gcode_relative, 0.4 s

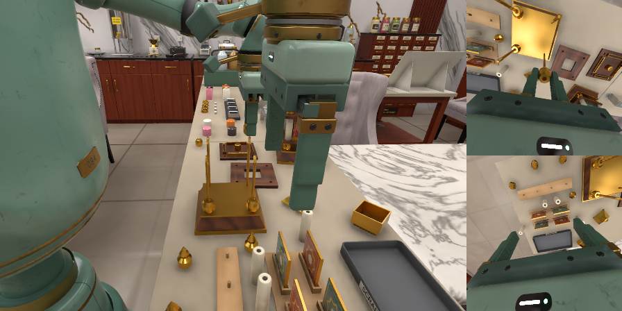R 399 -99 257, 0 0 -100, 0 100 0, 110. L 401 189 191, 0 0 -100, 0 100 0, 25. Base. Camera 325 -337 386, 7 89 -44, 100 -7 2

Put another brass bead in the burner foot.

T2 G91 G1 X0.3 Y0.2 Z-5.0 A0.0 B0.0 C0.0 S19.2
